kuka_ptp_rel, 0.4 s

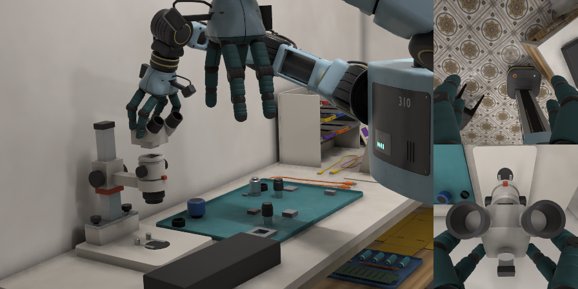R joints 127 66 -108 100 86 -101 -9, 496 -396 300, 22 -27 -94, 78 62 0, 88, tips 18 -52 131, 19 52 131, -19 34 131, -19 -33 131. L joints 132 34 -102 66 -63 115 -56, 495 237 430, 0 0 -100, 0 -100 0, 112, tips 19 66 131, 19 -66 131, -19 -66 131, -19 66 131. Torso joints 625. Base. Camera 773 1108 567, -27 -94 -20, -96 28 -5

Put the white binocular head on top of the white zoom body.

R: PTP_REL {A1 -1.21, A2 0.46, A3 -0.03, A4 -0.89, A5 1.19, A6 0.80, A7 -0.79}
R: GRIP(73.0)
